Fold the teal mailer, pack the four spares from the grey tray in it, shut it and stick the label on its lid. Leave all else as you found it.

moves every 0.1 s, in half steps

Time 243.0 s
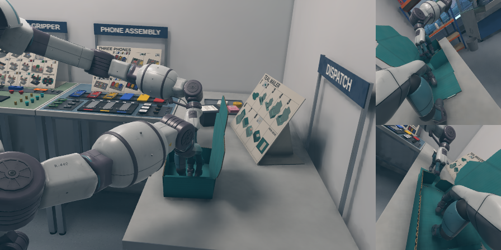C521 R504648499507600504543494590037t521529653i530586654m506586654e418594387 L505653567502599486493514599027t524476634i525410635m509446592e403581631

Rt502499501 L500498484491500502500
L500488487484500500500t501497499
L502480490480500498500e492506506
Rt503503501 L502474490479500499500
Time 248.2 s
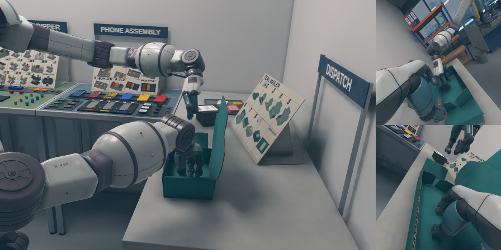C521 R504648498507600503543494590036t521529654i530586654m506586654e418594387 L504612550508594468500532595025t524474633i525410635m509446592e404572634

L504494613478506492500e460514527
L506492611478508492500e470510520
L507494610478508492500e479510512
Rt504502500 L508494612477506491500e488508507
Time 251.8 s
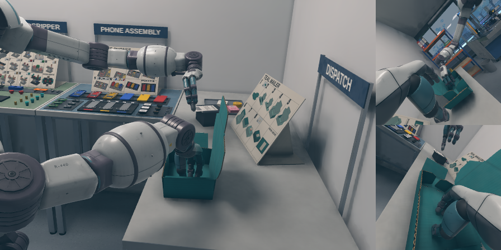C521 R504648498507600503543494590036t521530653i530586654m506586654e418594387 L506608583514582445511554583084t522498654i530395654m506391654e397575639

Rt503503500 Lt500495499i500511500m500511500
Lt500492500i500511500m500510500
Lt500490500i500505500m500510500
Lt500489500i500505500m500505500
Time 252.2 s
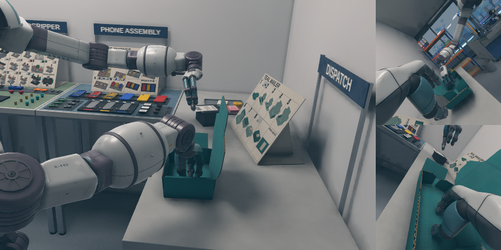C521 R504648498507600503543494590036t521530653i530586654m506586654e418594387 L506608583514582445511554583065t521490653i530406655m506403654e397575639

Lt500489500i500504500m500505500
Lt500489500i500503500m500504500
Lt500497500i500503500m500503500
Lt500501500i500500501m500501500
Lt500499500i500499500
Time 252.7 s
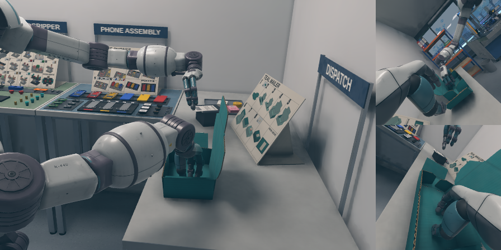C521 R504648498507600503543494590036t521530653i530586654m506586654e418594387 L506608583514582445511554583050t521479653i530410655m506409654e397575639

Lt500496500i500502500m500501500
Lt501488498i500507498m500504499
Lt500498500i500499500m501500500
Rt503503501 L503516503i500497500m500499500
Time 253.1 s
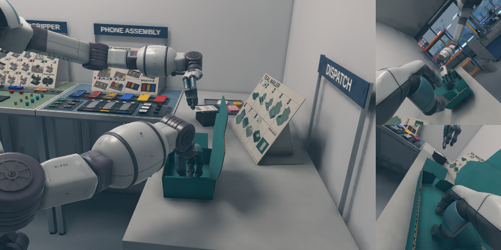C521 R504648498507600503543494590036t521530653i530586654m506586654e418594387 L506608583514582445511554583039t522471652i530413654m506411654e397575639

L502554512
L502586519
L504590515e505528483
L507576505e507520484
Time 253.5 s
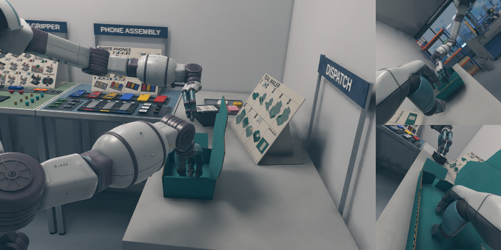C521 R504648498507600503543494590036t521530654i530586654m506586654e418594387 L506623586513582445511554583045t521475653i530410654m506409654e397580636

L505564496
R498524501 L502556493
Rt504503499 L503550487
L505544483
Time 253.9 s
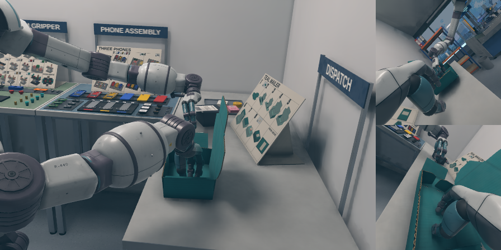C521 R504648498507600503543494590035t521530654i530586654m506586654e418594387 L506634585513582445511554583045t521475653i530410654m506409654e399585632

L504540479
L503534475
L502524467
L501508460e497502500
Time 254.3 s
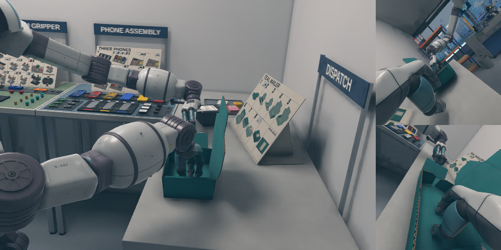C521 R504648498507600503543494590036t521530653i530586654m506586654e418594387 L506641578513582445511554583045t521475653i530410654m506409654e399589630

Rt503502500 L501474450e493490511
L502446442e493486516
L501442432e496488511
L502452426e501494504
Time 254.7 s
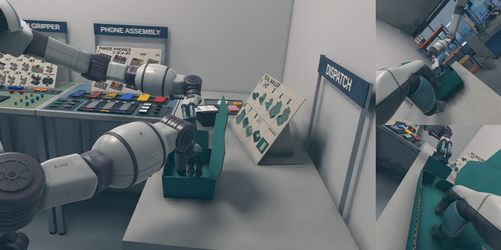C521 R504648498507600503543494590036t521530653i530586654m506586654e418595387 L506631564514583445511553584045t521475653i530410654m506410654e398586632

Rt504502501 L503466425e505498496
L500482428e506504492
L502492429e508508488
L501504432e510514484
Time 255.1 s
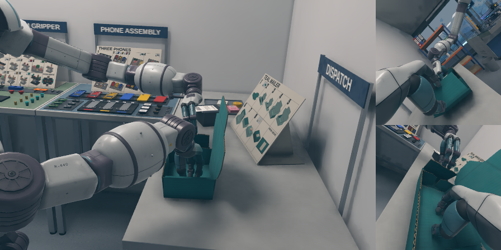C521 R504648498507600503543494590036t521530653i530586654m506586654e418594387 L505627549513583445511554584044t521475653i530411654m506410654e400586631

L502516436497500500500i500498501e509518480
L500524443496500501500e506522479
L499530452494500499500e506524479
L500530462493500501500
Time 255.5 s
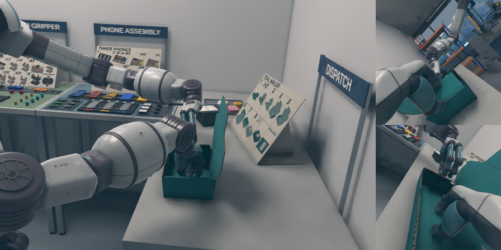C521 R504648498507600503543494590036t521530653i530586654m506586654e418594387 L505629538514581443511556582042t521471652i530408655m506410654e401590627

L501524473490498500500
L501524479487496500500
Lt501505501
L506502501i501501499
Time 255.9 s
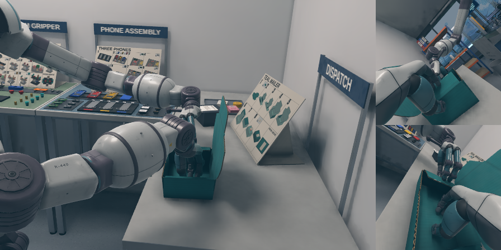C521 R504648498507600503543494590035t522530653i530586654m506586654e418594387 L505632534515578439510561579046t521475653i530408655m506410654e400595625

hold
L503504500498500501500t500499499i500502499
Lt500498500
hold
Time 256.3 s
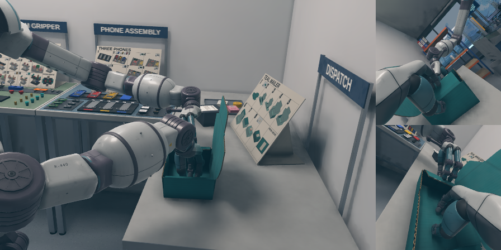C521 R504648498507600503543494590035t522530653i530586654m506586654e418594387 L505632534514577438510561578046t521476654i530409654m506410654e400595624

Lt500498500i500501500
Lt500495499i500502500m500501500
Lt500494499i500503500
L503502497m500502500
Lt500497500
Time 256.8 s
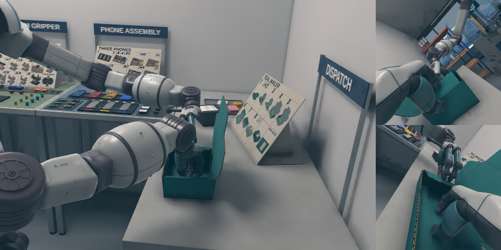C521 R504648498507600503543494590036t521530653i530586654m506586654e418594387 L505632534514577438510561578042t521473653i530411654m506411654e400595624

Lt500498500i500501500
Rt503502499 L503504500t500499500
hold
L501504504493500501500t500495499i500502500m500501500
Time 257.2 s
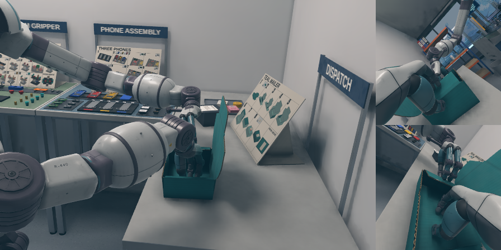C521 R504648498507600503543494590036t521530653i530586654m506586654e418594387 L505632534514577438510561578042t521473653i530411654m506412654e400595624

Rt503502500 L500504510484502503500
L501506514478502505500t501494499i500503500m500502500
Rt503501501 L504506515478502508500i500503500
L506512511481504508500m500502500
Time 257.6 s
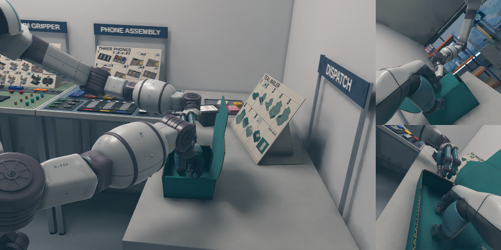C521 R504648498507600503543494590036t521530653i530586654m506586654e418594387 L504632536511567426508573568034t522468652i530413654m506414654e399599621

L505514506487502506500t500497500i500503500
L504518502m500502500e502518483
L503522500501500502500t500498500i500503499e499518486
L502524499507500502500t500497500i500504499m500502500
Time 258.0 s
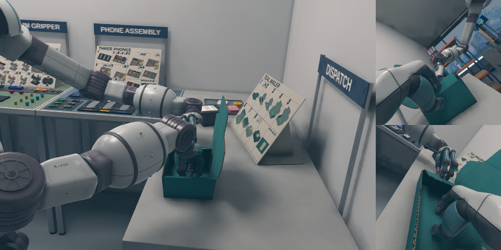C521 R504648498507600503543494590036t521530653i530586654m506586654e418594387 L504635537509564424507576565030t522465652i530414654m506416654e400603617

Rt504502501 L503524497508500501500t500498500
L503520497511498501500
L503520495514498501500
L503516497
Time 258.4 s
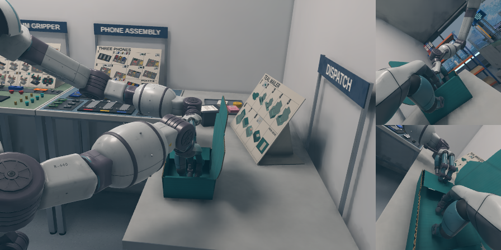C521 R504648498507600503543494590035t521530653i530586654m506586654e418594387 L504638536509570429506571570028t522463652i530415654m506416654e400603618

hold
hold
Rt504501500
L504508499503500500500
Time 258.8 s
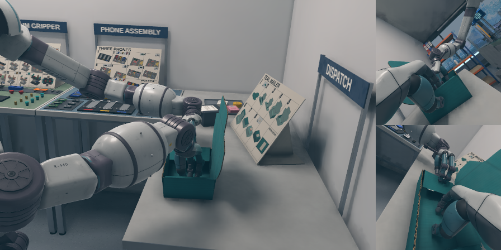C521 R504648498507600503543494590035t521530653i530586654m506586654e418594387 L504638536509571430506570571028t522463652i530415654m506416654e400602618

L503508495511498501500
L501510486524498501500
L500514482533498502500
L503520482538500502500
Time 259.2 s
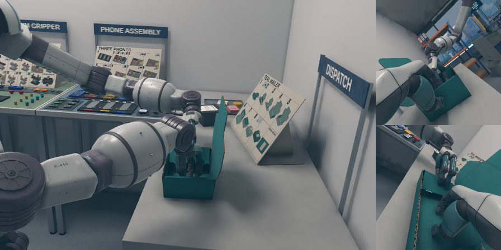C521 R504648498507600503543494590036t521530653i530586654m506586654e418594387 L504639535509582443505556582028t521464652i530415654m506416654e400598621

L503524482539500504500t501499500e523458512
L505524483539500504500e526456510
L503524485539500504500i500502500e527458504
L503522485538500502500e529460497
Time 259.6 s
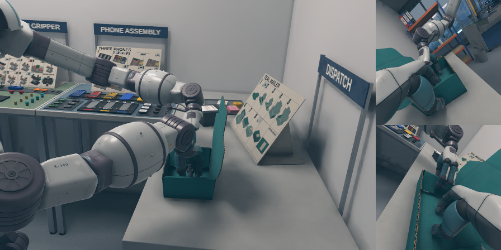C521 R504648498507600503543494590036t521530653i530586654m506586654e418595387 L504643533507595469504531595030t521466653i530416654m506416654e406589623

L503520485535500502500t501496499
L503520487534500503500t501495499i500502500
L503518487532500505500t501493499
L504514489531502503500t501492499i500502500
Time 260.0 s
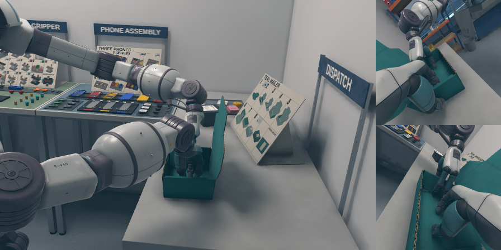C521 R504648498507600503543494590036t521530653i530586654m506586654e418594387 L504645532506599490503510599030t521467653i530416654m506416654e412582621

L502512493521502501500t501494499
hold
L502508496501500502500t501496499i500500499m500501500
Li500499500
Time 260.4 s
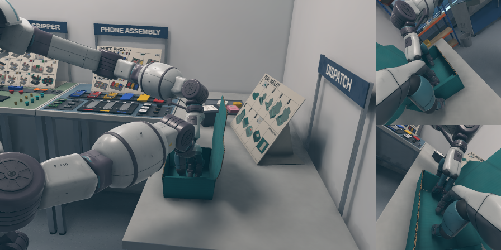C521 R504648498507600503543494590036t521530653i530586654m506586654e418594387 L504646532505600500504500600030t522467653i530417654m506417654e415580619

Lt501497499
Lt501493499i500501500
L502506499t501485497i500507499m500503499
L501506502500502500500t502483496i500508498
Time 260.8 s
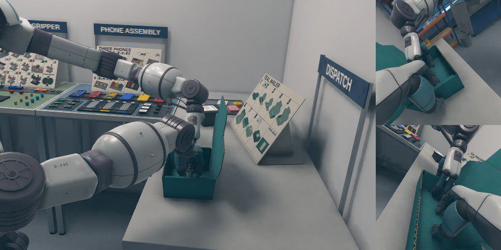C521 R504648498507600503543494590036t521530653i530586654m506586654e418594387 L504646533505600500504500600027t522465652i530418654m506418654e415580619

Rt504501500 L503506503t502482496i500508498m500505499
L503504500t502483495i500508498m500505499
L502504499t502484495i500507498
L502504499t502483495i499509498m500504499
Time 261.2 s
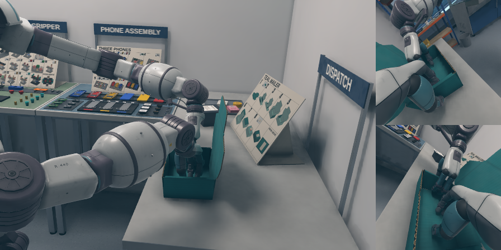C521 R504648498507600503543494590036t521529653i530586654m506586654e418594387 L505647534506600500504500600019t522461652i530421653m506421653e414580620

L502504499t502482495m500504499
Rt504501501 L502504499t502482495i500509498m500505499
Lt502480494i500510497m500505498
L504504499t503479494i500512497m501506498
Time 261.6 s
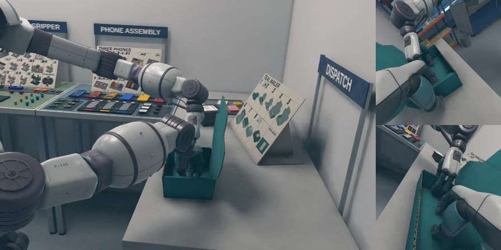C521 R504648498507600503543494590036t521529653i530586654m506586654e418594387 L505647534506600500504500600016t522459652i530423653m506423653e414580620

Lt503479493m501506498
Lt503478492i500512496m500506498
Rt504502500 Lt502478492i500511496m500506498
hold
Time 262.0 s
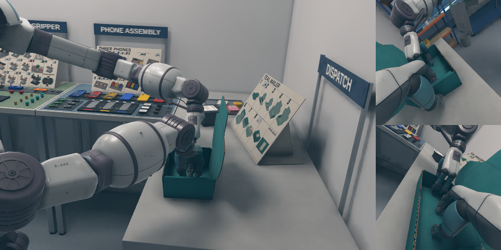C521 R504648498507600503543494590036t521529653i530586654m506586654e418594387 L505647535505600500504500600007t522455651i530428652m506427652e414580620

hold
Li499507498
Lt503480493i499507498m500503499
hold
hold
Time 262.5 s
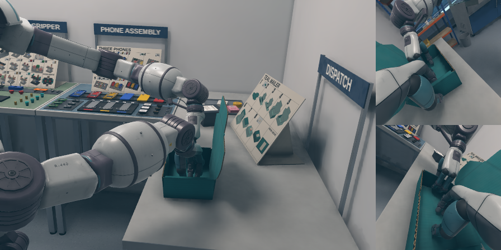C521 R504648498507600503543494590036t521529653i530586654m506586654e418594387 L505647535505600500504500600005t522454651i529430652m506429652e414580620

Rt504503500 L502502493
L502502499
L502506499
L503510497t502479493i500509498m500505499
L502514496
